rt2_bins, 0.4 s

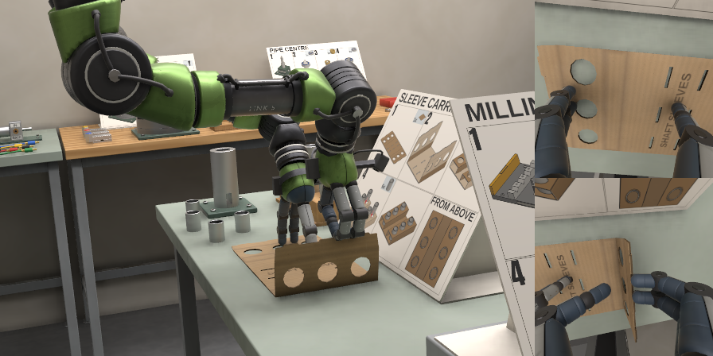R 474 -189 924, -1 -14 -99, -11 -98 14, 24, tips 0 -25 130, 12 17 127, -12 17 127. L 483 -9 866, 1 1 -100, -12 -99 -2, 126, tips 0 76 145, 12 -73 147, -12 -73 147. Base. Camera -79 -1244 1284, 37 90 -21, 92 -39 -6

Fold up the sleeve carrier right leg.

0 126 104 132 144 125 128 200 128 128 128 128 132 130 128 132 131 128 128 128 128 128 128 19 128 128 128 128 127 128 128 128 128 128 128 128
